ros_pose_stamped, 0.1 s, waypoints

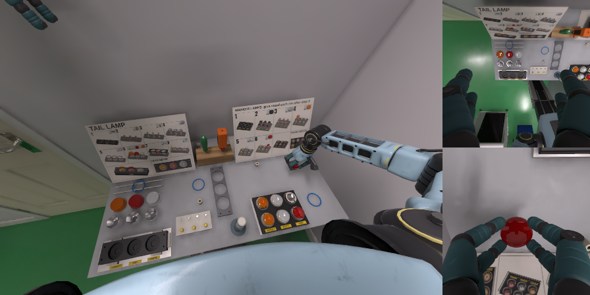R 414 -435 76, 1 -1 -100, -1 100 -1, 27, tips 19 -21 131, 19 22 131, -19 23 131, -19 -22 131. L 489 284 647, 0 0 -100, 0 -100 0, 112, tips 19 66 131, 19 -66 131, -19 -66 131, -19 66 131. Base. Head -10 54. Camera 125 -15 716, 58 -11 -81, -18 -98 0
right_pose: {position: {x: 0.4139, y: -0.4352, z: 0.0763}, orientation: {x: -0.003, y: 1.000, z: -0.006, w: 0.004}}
right_gripper: {position: 0.0274}
right_thumb: {thumb_x: 0.0186, thumb_y: -0.0212, thumb_z: 0.1309}
right_index: {index_x: 0.0186, index_y: 0.0224, index_z: 0.1310}
right_middle: {middle_x: -0.0186, middle_y: 0.0226, middle_z: 0.1312}
right_ring: {ring_x: -0.0186, ring_y: -0.0220, ring_z: 0.1311}
left_pose: {position: {x: 0.4887, y: 0.2840, z: 0.6471}, orientation: {x: 1.000, y: 0.000, z: -0.001, w: 0.000}}
left_gripper: {position: 0.1117}
left_thumb: {thumb_x: 0.0186, thumb_y: 0.0661, thumb_z: 0.1310}
left_index: {index_x: 0.0186, index_y: -0.0661, index_z: 0.1310}
left_middle: {middle_x: -0.0186, middle_y: -0.0661, middle_z: 0.1310}
left_ring: {ring_x: -0.0186, ring_y: 0.0661, ring_z: 0.1310}
base: {forward: 0.0000, left: 0.0000, turn_left: 0.000}
head: {pan: -0.183, tilt: 0.942}

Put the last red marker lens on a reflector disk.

right_pose: {position: {x: 0.3301, y: -0.3948, z: 0.0799}, orientation: {x: -0.008, y: 1.000, z: 0.001, w: 0.000}}
right_gripper: {position: 0.0135}
right_thumb: {thumb_x: 0.0185, thumb_y: -0.0185, thumb_z: 0.1303}
right_index: {index_x: 0.0186, index_y: 0.0188, index_z: 0.1303}
right_middle: {middle_x: -0.0186, middle_y: 0.0184, middle_z: 0.1303}
right_ring: {ring_x: -0.0186, ring_y: -0.0185, ring_z: 0.1303}
left_pose: {position: {x: 0.4895, y: 0.2840, z: 0.6466}, orientation: {x: 1.000, y: 0.000, z: 0.000, w: 0.000}}
base: {forward: -0.0001, left: -0.0005, turn_left: 0.000}
head: {pan: -0.174, tilt: 0.928}
